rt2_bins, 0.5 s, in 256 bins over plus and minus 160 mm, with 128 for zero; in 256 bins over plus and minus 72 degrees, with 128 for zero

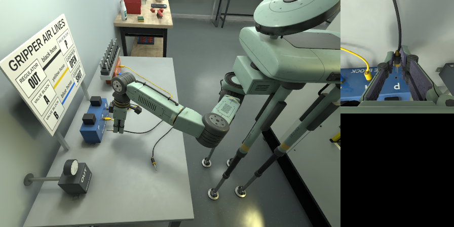R 784 142 920, 22 9 -97, -2 100 8, 13. Base. Camera 603 646 1536, -7 -70 -71, -100 4 6

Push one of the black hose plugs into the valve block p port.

0 135 126 124 128 128 128 255 128 128 128
